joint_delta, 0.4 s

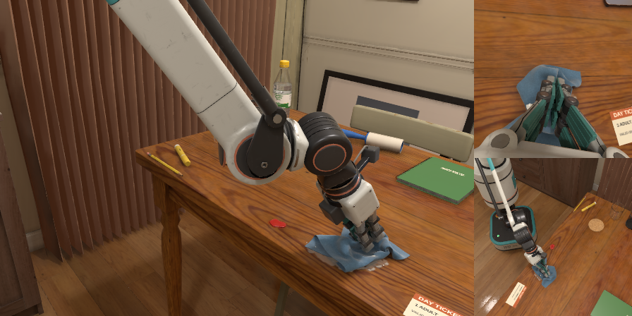R joints 77 64 143 12 57 158, 266 -806 780, 30 -48 -83, -85 -52 0, 2. Torso joints 105. Camera -336 -590 1197, 91 5 -41, 6 -100 3

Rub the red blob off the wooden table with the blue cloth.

R473491522481493532498
